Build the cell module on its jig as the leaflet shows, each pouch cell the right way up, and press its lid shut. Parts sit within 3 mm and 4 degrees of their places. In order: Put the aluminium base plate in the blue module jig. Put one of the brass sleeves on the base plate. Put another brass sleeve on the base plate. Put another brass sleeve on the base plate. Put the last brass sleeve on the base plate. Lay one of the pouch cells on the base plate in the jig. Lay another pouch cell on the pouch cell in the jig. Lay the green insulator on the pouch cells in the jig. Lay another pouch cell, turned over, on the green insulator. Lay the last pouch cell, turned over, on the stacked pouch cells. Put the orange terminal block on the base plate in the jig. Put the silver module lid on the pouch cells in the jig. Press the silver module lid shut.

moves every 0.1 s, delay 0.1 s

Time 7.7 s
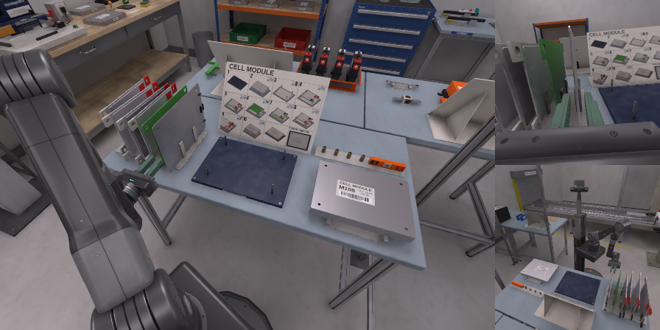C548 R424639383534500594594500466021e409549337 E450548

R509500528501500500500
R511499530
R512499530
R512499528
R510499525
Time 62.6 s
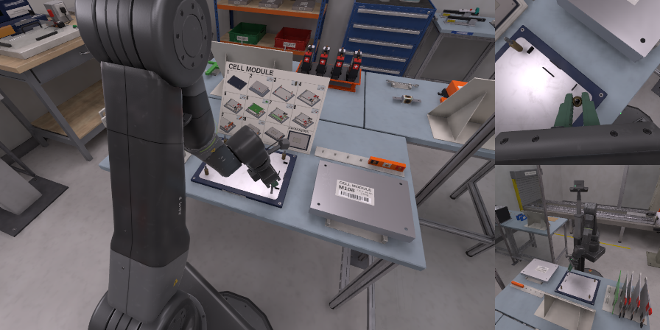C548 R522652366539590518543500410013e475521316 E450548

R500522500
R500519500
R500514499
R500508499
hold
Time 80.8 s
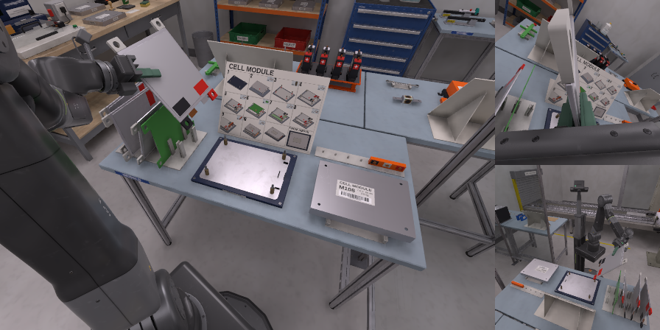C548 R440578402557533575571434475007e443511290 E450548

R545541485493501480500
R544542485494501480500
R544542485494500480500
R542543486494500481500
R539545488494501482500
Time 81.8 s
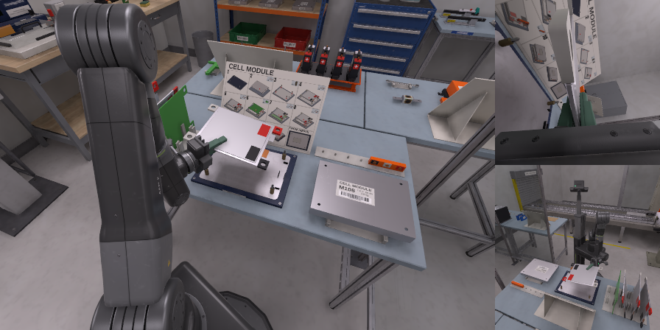C548 R482628390570506571513401496007e453535338 E450548

R514540496498501493500
R510527497499500494500
R507518497500500496500
R504508498
hold
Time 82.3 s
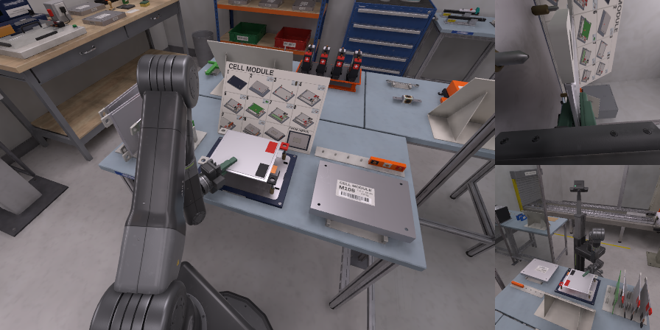C548 R489649388570501571501400501007e461558357 E450548

R500497499502500498500
hold
R500498499
hold
R501502498500500498500
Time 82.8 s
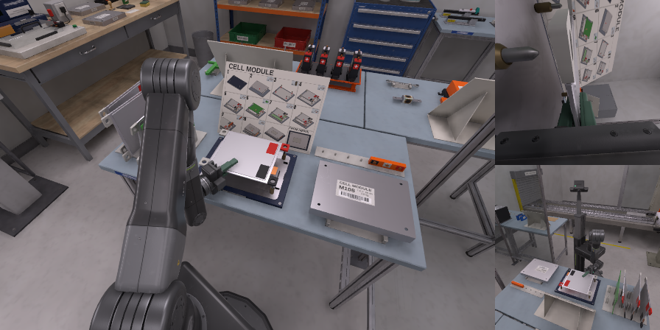C548 R490649388570501571501400500007e461560358 E450548

R501506497498500499500
R501506498496500500500
R500503499495500500500
R500502500496500500500
R500503500496500501510
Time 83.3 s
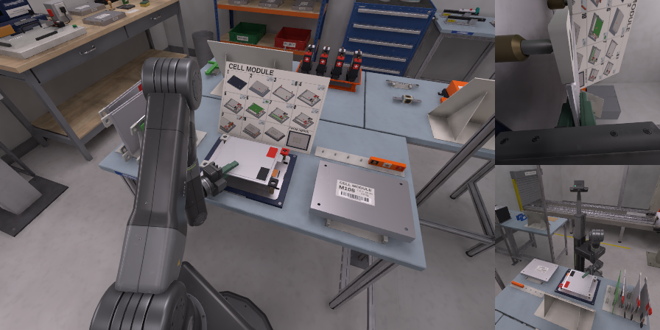C548 R490653388570508571502400509007e462559358 E450548

R500501499498500501509
hold
hold
hold
hold
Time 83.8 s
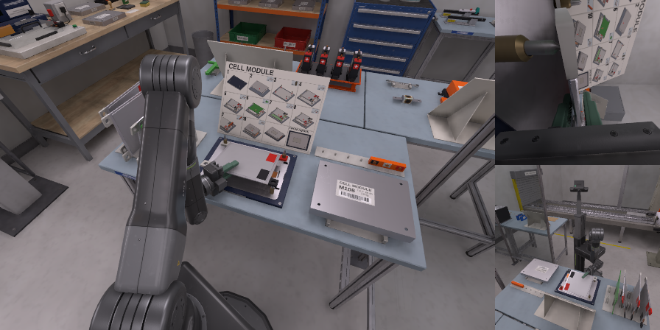C548 R490654388570512571504401512017e462557357 E450548

R499499497500500499500
R496500491498500501500
R493501484496500502500
R493504482492500503500
R494510483488500505500
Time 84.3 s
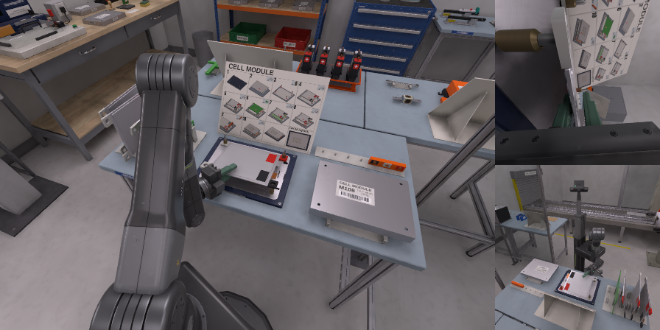C548 R488655384570516570505402517016e461557356 E450548

R495511485486501506500
R495511486485501505500
R494507485489500504500
R494503484494500502500
R495500485
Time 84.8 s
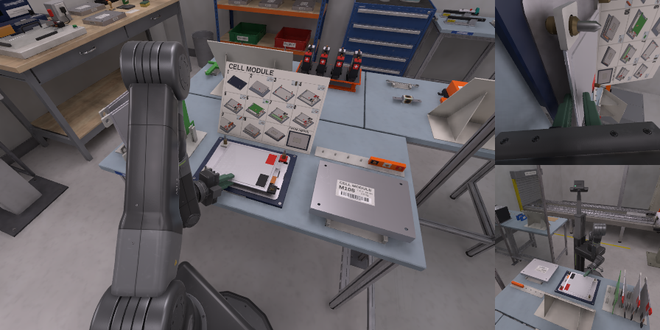C548 R486660377567537564514409539016e458550351 E450548

R495499486
R497499492
hold
hold
R500499499
R500497499
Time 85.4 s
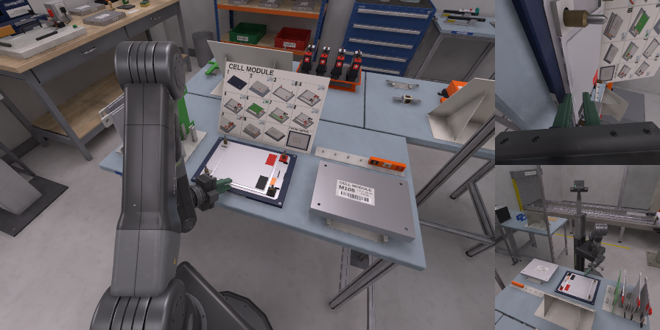C548 R484661373568538563514409540016e456550352 E450548

R499489498
R499479497
R496467497501500501500
R491460498503500502500
R473466504509499506500
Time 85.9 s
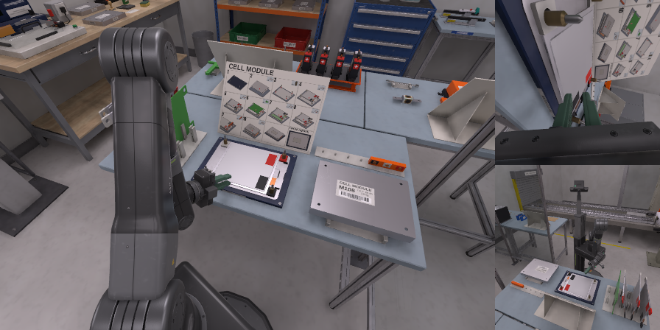C548 R483652372567538563514409539016e455540343 E450548

R455479511515498511500
R444490516519497514500
R441497517521497516503
R439500517522498519500
R439499516523498520500
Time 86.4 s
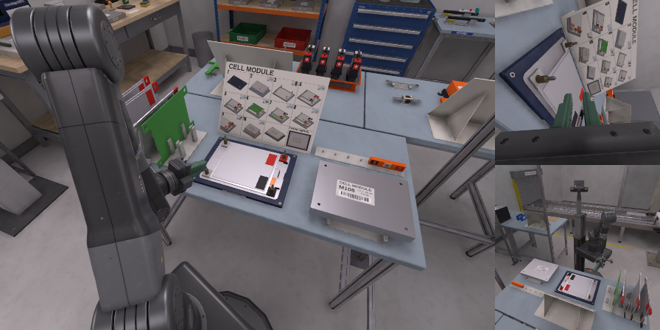C548 R460642378558532575533407514016e437533333 E450548

R441499515522498521500
R442499515522498522500
R444499515521499523500
R446499514521499524500
R448499513520499524500
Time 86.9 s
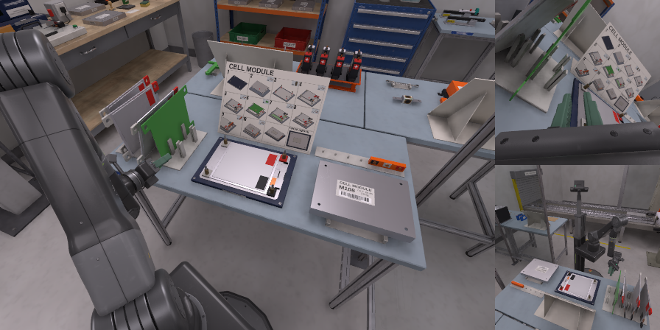C548 R428642387545519587568429480019e414541332 E450548

R449499513519499524500
R452498512518499524500
R456499511517499523503
R464499509515500520500
R471499507512500516500
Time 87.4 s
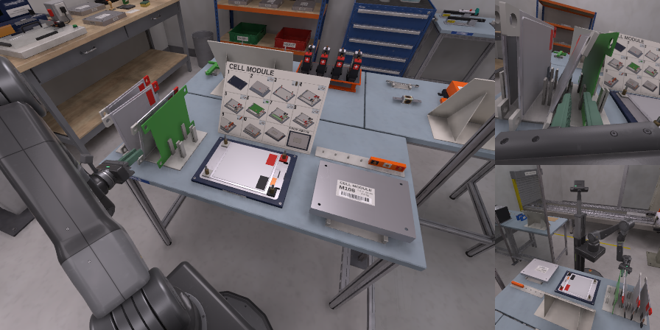C548 R401642395539506592590476464019e398550329 E450548

R480498505509499512500
R487499503506499508500
R494499501
R498499499500500501500
hold
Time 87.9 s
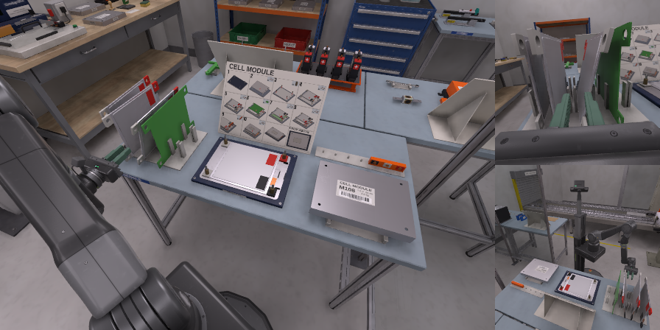C548 R391642397538500593593499462022e392555328 E450548

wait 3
R501500500
hold
R501499500
hold
hold
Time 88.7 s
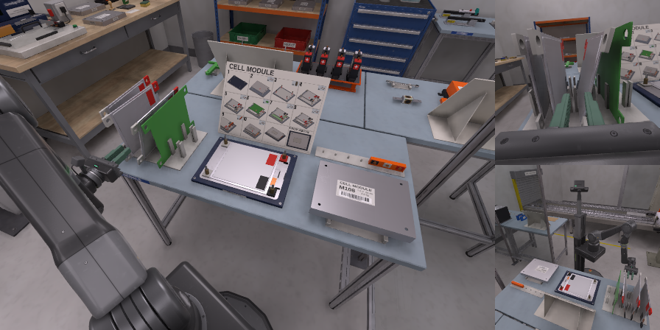C548 R391641397538501593593499462022e392555328 E450548

hold
R506500497503499506500
R511501495505498511500
R515501494506498514500
R516500496507497515500
R516500508505498512500
